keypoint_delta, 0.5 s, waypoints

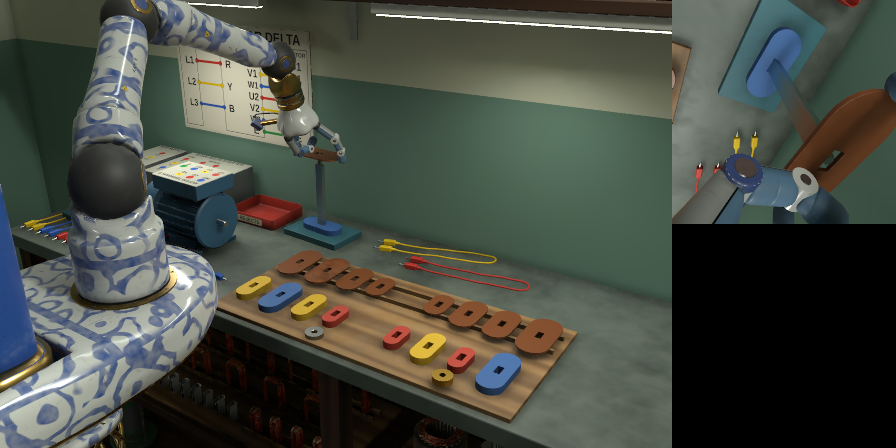R -71 500 1520, 22 95 24, 61 -32 73, 102, tips 0 27 99, 70 38 144, -61 35 146. Base. Camera 693, -1 39 92, 100 3 0

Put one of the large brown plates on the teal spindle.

R500606500511496510493505489t500500500i487498503m516498502 B500500500
